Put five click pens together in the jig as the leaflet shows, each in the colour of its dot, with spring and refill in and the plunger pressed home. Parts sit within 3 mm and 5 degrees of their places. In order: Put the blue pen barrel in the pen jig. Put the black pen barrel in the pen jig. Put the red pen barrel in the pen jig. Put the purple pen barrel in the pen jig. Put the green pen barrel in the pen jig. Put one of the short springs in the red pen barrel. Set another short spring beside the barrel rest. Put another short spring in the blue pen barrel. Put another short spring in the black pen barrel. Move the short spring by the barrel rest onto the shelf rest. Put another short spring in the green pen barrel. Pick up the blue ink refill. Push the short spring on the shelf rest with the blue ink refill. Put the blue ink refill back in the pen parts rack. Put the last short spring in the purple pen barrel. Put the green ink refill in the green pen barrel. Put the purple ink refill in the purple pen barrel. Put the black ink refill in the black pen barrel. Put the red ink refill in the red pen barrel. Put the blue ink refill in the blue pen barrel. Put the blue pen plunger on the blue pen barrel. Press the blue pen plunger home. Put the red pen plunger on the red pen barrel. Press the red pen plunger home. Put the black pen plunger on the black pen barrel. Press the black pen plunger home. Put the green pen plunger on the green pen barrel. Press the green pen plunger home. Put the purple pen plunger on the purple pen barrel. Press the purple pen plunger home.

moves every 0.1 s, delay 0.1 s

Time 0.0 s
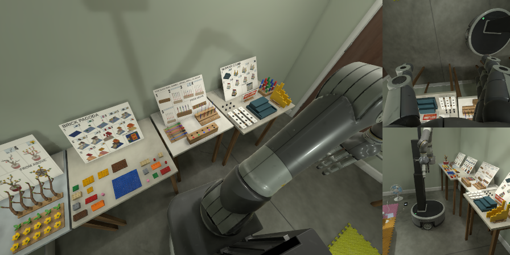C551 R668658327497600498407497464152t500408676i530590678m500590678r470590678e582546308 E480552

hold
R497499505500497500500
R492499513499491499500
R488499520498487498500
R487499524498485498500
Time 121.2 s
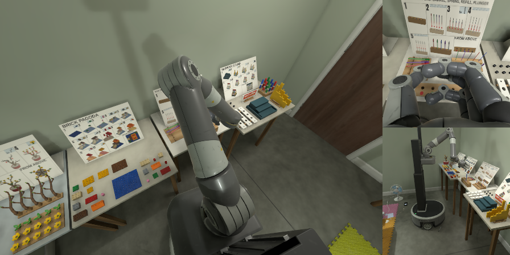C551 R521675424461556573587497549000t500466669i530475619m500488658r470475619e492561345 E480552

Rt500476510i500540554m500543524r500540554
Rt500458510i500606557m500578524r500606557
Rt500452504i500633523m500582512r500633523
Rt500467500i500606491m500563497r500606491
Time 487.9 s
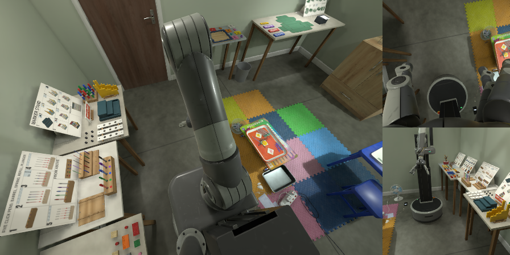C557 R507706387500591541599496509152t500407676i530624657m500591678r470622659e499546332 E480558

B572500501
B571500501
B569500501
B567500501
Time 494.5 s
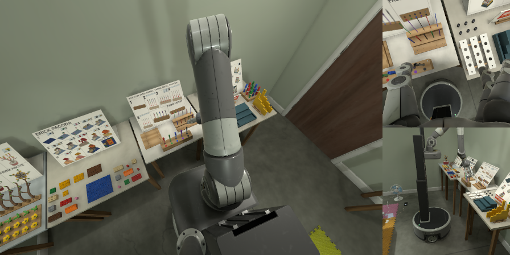C558 R522707397496589546599496515152t500407676i530624657m500591678r470622659e511549344 E480558

R538507527504496501500e536514516
R539508528504496501500e537516515
R537509529504496501500e535518515
R534512529504497501500e533520514
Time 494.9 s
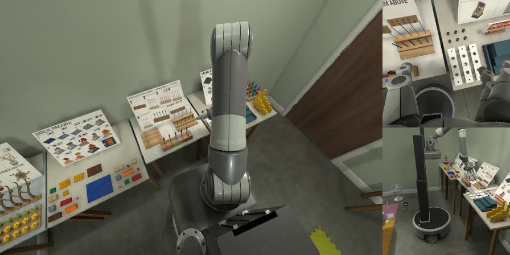C558 R538711410491586551597497522152t500407676i530624657m500591678r470622659e527555351 E480558

R532516529503497501500e530525515
R529520529503497501500
R527522528503498501500
R526524526502499500500
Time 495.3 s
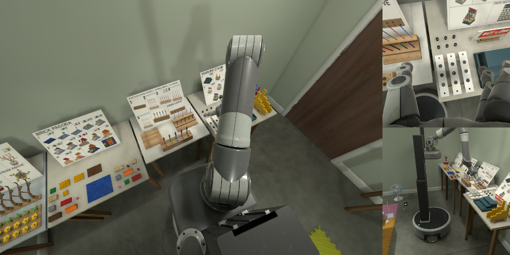C558 R552719423487583554596497527152t500407676i530624657m500591678r470622659e540565357 E480558

R521521524502499500500
R516519522502498500500e512526509
R513517518502499500500e508524508
R511515514502499500500e507520506
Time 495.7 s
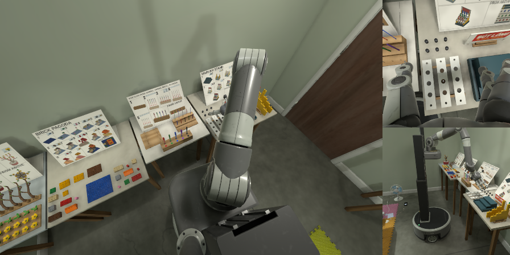C558 R561728433486582555596497529152t500407676i530624657m500591678r470622659e549578362 E480558

R506508508e504511504
hold
hold
hold
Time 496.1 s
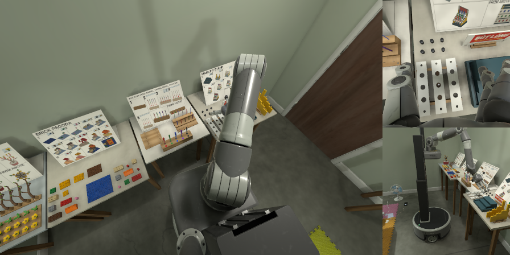C558 R563731436485581556595497530152t500407676i530624657m500591678r470622659e552584364 E480558

hold
hold
hold
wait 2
R509503501498501496500
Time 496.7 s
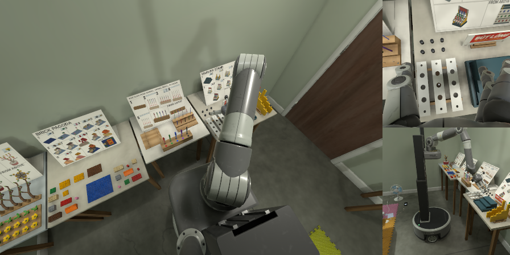C558 R563731436485581557595497530152t500407676i530624657m500591678r470622659e551584364 E480558

R518505501496502491500
R523507500495502487500
R526508500495502485500
R527508500495502485500
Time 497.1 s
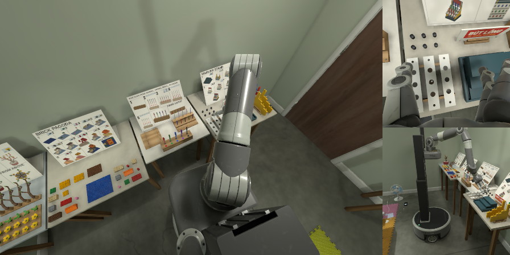C558 R568733436493584554595489529152t500407676i530624657m500591678r470622659e547585365 E480558

R528508501494503485500
R527507501494503485500e475514508
R525506501495502486500e474515507
R522505499496502488500e478515506
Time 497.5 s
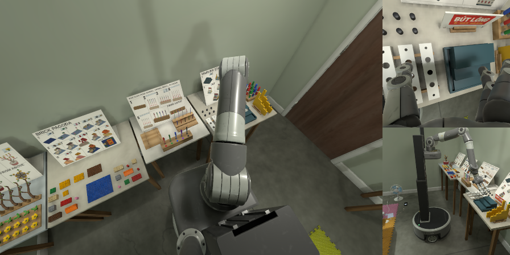C558 R582737436516588545591469527152t500407676i530624657m500591678r470622659e538589368 E480558

R519503499496502490500e482513505
R515504498497501492500e485512504
R511504499498501493500e488511503
R506503498
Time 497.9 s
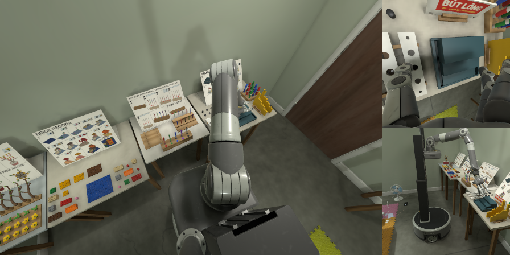C558 R591738436530587540586458528152t500407676i530624657m500591678r470622659e532595370 E480558

hold
hold
R500500500
hold
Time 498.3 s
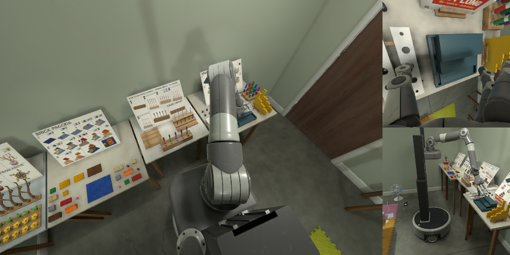C558 R593739435533586539585455528152t500407676i530624657m500591678r470622659e530596371 E480558

hold
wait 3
R502506499
R504512497
R503512498
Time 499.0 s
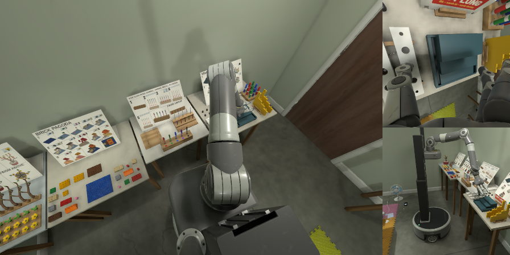C557 R593740435533586539585455528152t500407676i530624657m500591678r470622659e530597371 E480558

R501508500
R500505500
R500504499
R502504498
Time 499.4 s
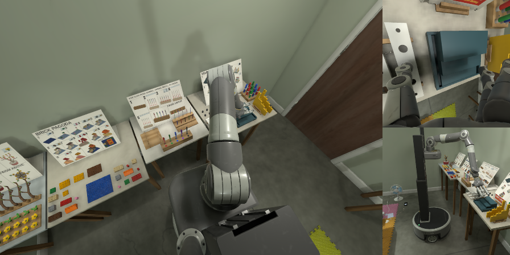C557 R594743435533586539585455527152t500407676i530624657m500591678r470622659e531600372 E480558

R504504497
R504503497
R504503497
hold
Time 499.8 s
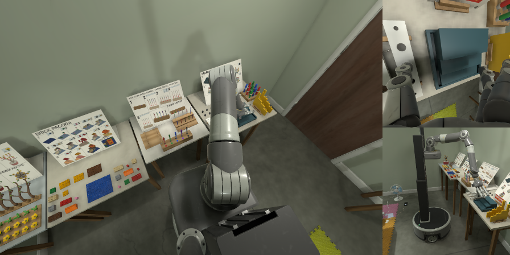C558 R595744434532586539586456527152t500407676i530624657m500591678r470622659e532601372 E480558

R502501499
hold
hold
R502502498
R504502497
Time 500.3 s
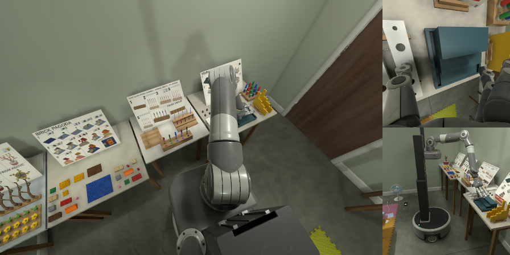C558 R596744433532586539585456527152t500407676i530624657m500591678r470622659e532601372 E480558

R506502496
R507502495
R509502494t500501501
R510502494
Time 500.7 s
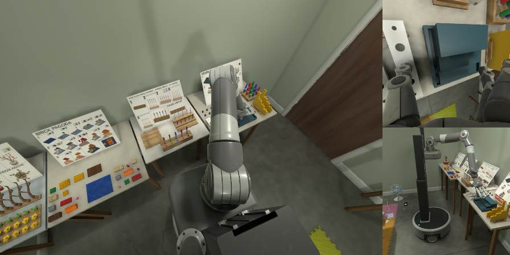C558 R597744432532586539586456527152t500407675i530624657m500591678r470622659e533601372 E480558

R509502495
R506502496t500502501
R504503497
R503502498t500503501
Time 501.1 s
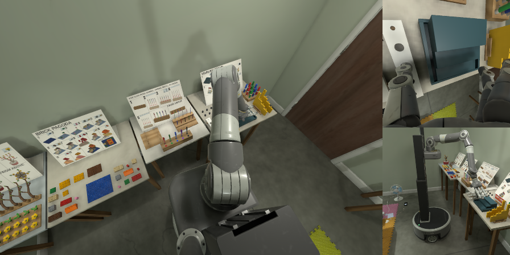C557 R600744430532586539586456527152t500406676i530624657m500591678r470622659e535601372 E480558

R502499498e487505502
R500495500e486501501
R494490500
R487487499t500499499
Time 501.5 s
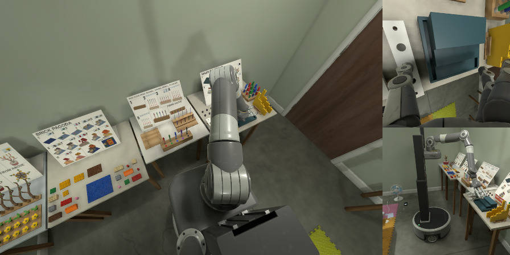C558 R601744429532586539585456527152t500409677i530624657m500591678r470622659e532601372 E480558

R475491498
R465498496t500498499
R464502496
R470505496
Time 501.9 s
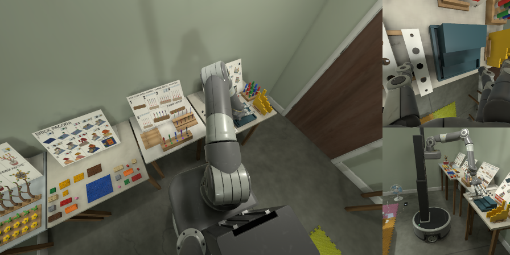C558 R590740428533586539585455528152t500408676i530624657m500591678r470622659e522597371 E480558

R481506497
R490505500
hold
hold
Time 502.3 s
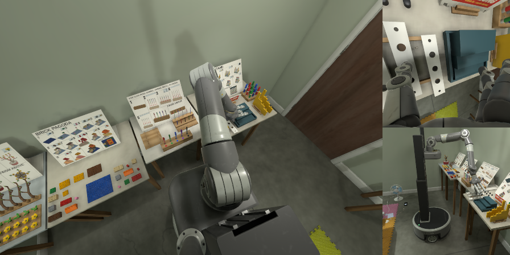C558 R581742427533586539585455527152t500407676i530624657m500591678r470622659e513599370 E480558

hold
hold
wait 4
R499502500
R499505501e495508501
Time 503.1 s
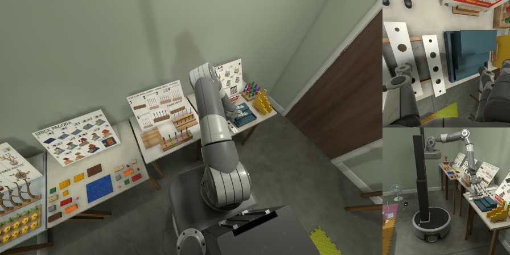C558 R581742427533586539585455528152t500407676i530624657m500591678r470622659e513599371 E480558

R499505501e495508501
R499503500e498504500
R499503498
R499503495
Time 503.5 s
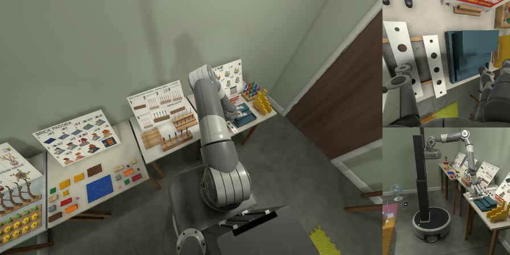C557 R581744428533586539585455528152t500407676i530624657m500591678r470622659e513601371 E480558

R499503492
R499503489
R499502488
R499501489
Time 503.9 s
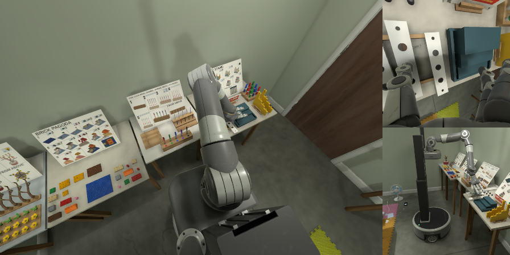C558 R580744425532586539586456527152t500408676i530624657m500591678r470622659e511601371 E480558

R499501488
R499500490t500498500
R499501493
R500501496
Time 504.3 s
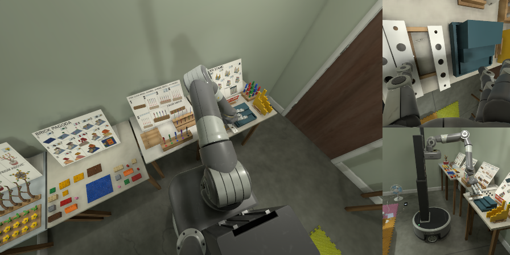C557 R580744420533586539585455527152t500407676i530624657m500591678r470622659e507601370 E480558

R500498498
R500494499
R500486501t500500499
R499477503e498480496
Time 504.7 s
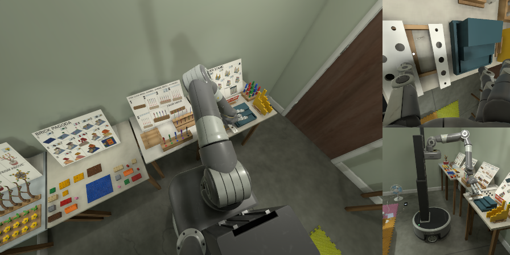C558 R580743419533586539585455527152t500406676i530624657m500591678r470622659e507600369 E480558

R497472505
R494473506
R495483504
R499494502
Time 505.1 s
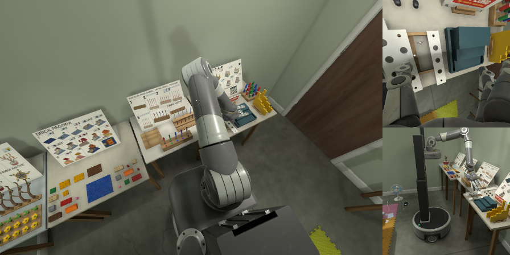C558 R578732421533586539585455527152t500407676i530624657m500591678r470622659e507590367 E480558

hold
hold
R493492505498497501500t500505500m500495500r500502498
R485484510496493501500t500513500m500487500
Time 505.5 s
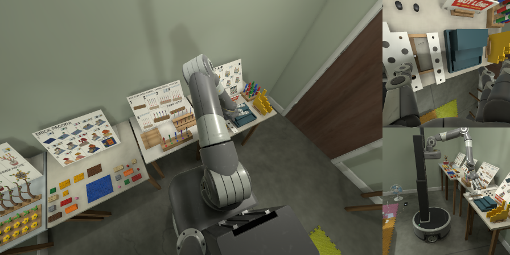C558 R578731421533586539585455528152t500407675i530624657m500591678r470622659e507588367 E480558

R481479512495490501500t500513500m500488500
R478479511495489502500t500511500m500488500r500503497
R479483511495490503500t500508500m500488500
R481488510496491502500t500507500m500488500
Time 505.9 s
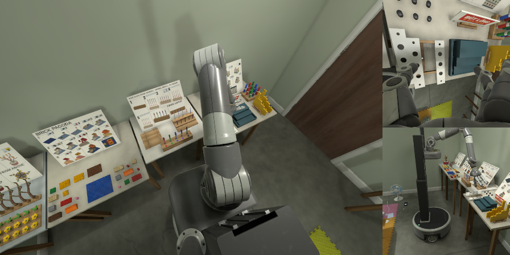C558 R570723426527589537581459542133t500420676i530624657m500577678r470621660e518575363 E480558

R480490511496491502500t500506500m500488500
R473493511495490502500t500507500m500488500
R470494511495489503500t500507500m500488500
R465497509494489503500t500508500m500488500
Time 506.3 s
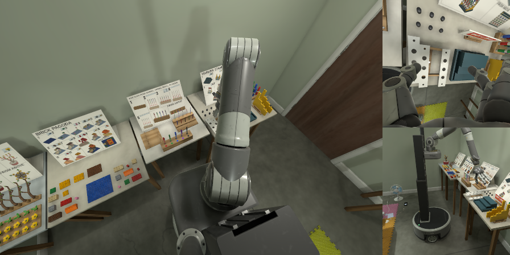C558 R560719431520592534575463555111t500428676i530624657m500562678r470621660e541568359 E480558

R463498508494490503500t500509500m500488500
R461499507495490503500t500509500m500488500
R462499507496490502500t500510500m500488500
R464499508496491502500t500510500m500488500
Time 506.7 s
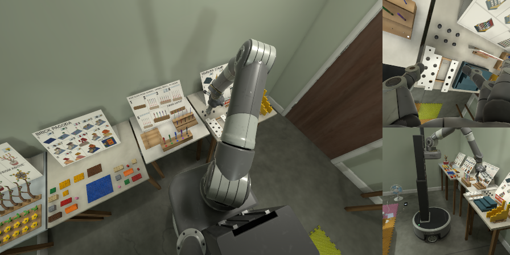C558 R543718434511595529566471570087t500437676i530624657m500548678r470621660e550571358 E480558

R463500508495491502500t500510500m500488500
R463500508495491502500t500509500m500488500
R462500508495491502500t500511500m500488500
R462499511496490502500t500511500m500488500
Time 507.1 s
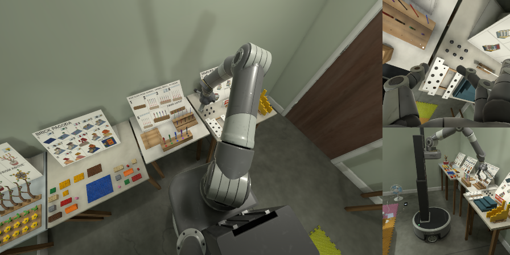C558 R526718438505597523556478580063t500447676i530624657m500533678r470621660e549576361 E480558

R463501512496490502500t500512500m500488500e495520509
R464504511496491502500t500512500m500495500
R467507509496493502500t500513500m500495500
R470509509497494501500t500513500m500496500
